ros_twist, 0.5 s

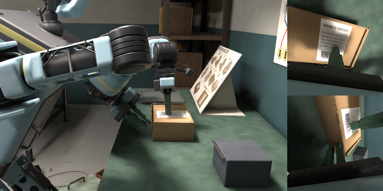R 439 -36 914, 77 -2 -64, 64 -2 77, 8. L 517 1 942, 8 -14 -99, -3 -99 14, 0. Base. Camera 422 -941 1253, 1 97 -26, 100 0 1

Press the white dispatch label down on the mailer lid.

right_twist: {linear: {x: 0.000, y: 0.000, z: 0.000}, angular: {x: 0.00, y: 0.00, z: 0.00}}
right_gripper: {position: 0.009}
left_twist: {linear: {x: -0.034, y: -0.002, z: 0.000}, angular: {x: 0.00, y: 0.00, z: 0.00}}
left_gripper: {position: 0.000}
cmd_vel: {linear: {x: 0.000, y: 0.000}, angular: {z: 0.000}}
